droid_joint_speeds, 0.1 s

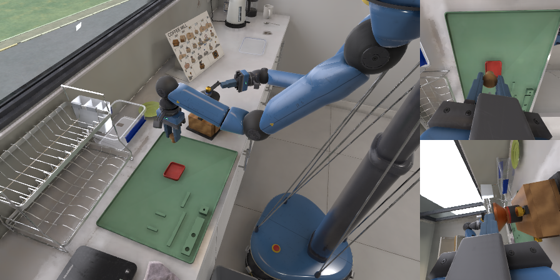R joints 8 9 68 97 -63 -14, 602 -86 1030, 58 82 0, 0 0 -100, 0. L joints 10 29 78 0 -107 -100, 595 311 1023, 0 0 -100, -100 0 0, 30. Torso joints 822. Base. Camera 91 845 1737, 37 -59 -71, -84 -54 1

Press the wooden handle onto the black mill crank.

[-0.08, 0.06, -0.06, 0.02, 0.08, -0.02, 1.00, -0.35, 0.14, 0.00, 0.00, -0.14, 0.35, 1.00, 0.000, 0.000, 0.000, 0.00]
